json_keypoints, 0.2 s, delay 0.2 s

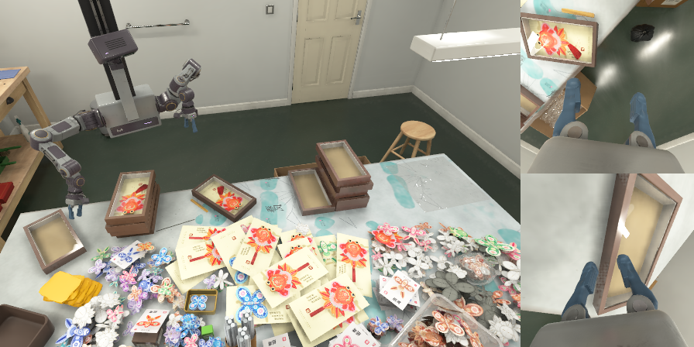R 433 -414 818, 36 -35 -87, 62 -61 50, 29. L 355 251 1077, 14 -8 -99, -96 -26 -11, 72. Base. Camera 1745 -70 1971, -66 35 -66, 47 88 -1
{"right": {"points": [389.8, -372.0, 922.0, 417.6, -399.0, 805.9, 447.5, -428.6, 830.1]}, "left": {"points": [338.7, 261.5, 1195.4, 311.0, 239.7, 1071.8, 399.3, 263.2, 1082.1]}, "base": [0.0, 0.0, 0.000]}

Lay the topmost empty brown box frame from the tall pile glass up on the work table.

{"right": {"points": [389.8, -366.3, 961.8, 403.0, -380.0, 834.7, 460.1, -436.1, 880.0]}, "left": {"points": [338.7, 261.4, 1195.5, 310.9, 239.8, 1071.9, 399.3, 263.3, 1082.2]}, "base": [0.0, 0.2, 0.000]}
